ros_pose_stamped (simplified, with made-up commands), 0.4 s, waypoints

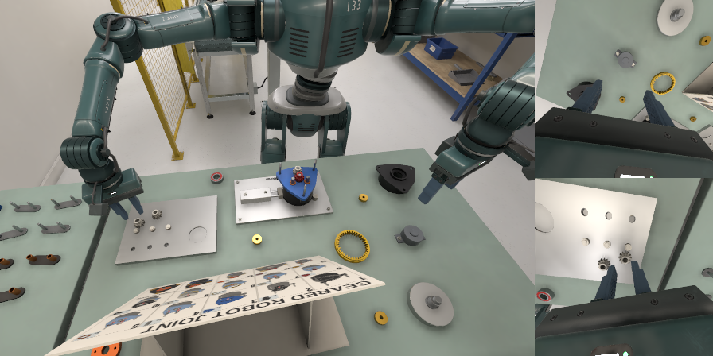R 494 -489 72, 0 0 -100, 50 -87 0, 27. L 490 234 186, -1 1 -100, 50 -86 -1, 73. Base. Camera 825 -118 605, -65 -3 -76, -4 100 -1
right_pose: {position: {x: 0.4938, y: -0.4888, z: 0.0719}, orientation: {x: -0.967, y: -0.256, z: -0.003, w: 0.000}}
right_gripper: {position: 0.0266}
left_pose: {position: {x: 0.4897, y: 0.2338, z: 0.1863}, orientation: {x: -0.965, y: -0.262, z: 0.003, w: 0.004}}
left_gripper: {position: 0.0730}
base: {forward: 0.0000, left: 0.0000, turn_left: 0.000}

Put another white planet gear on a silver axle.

right_pose: {position: {x: 0.4966, y: -0.4906, z: 0.0355}, orientation: {x: -0.975, y: -0.223, z: -0.002, w: 0.000}}
left_pose: {position: {x: 0.4897, y: 0.2338, z: 0.1862}, orientation: {x: -0.965, y: -0.262, z: 0.003, w: 0.005}}
base: {forward: -0.0001, left: -0.0001, turn_left: 0.000}
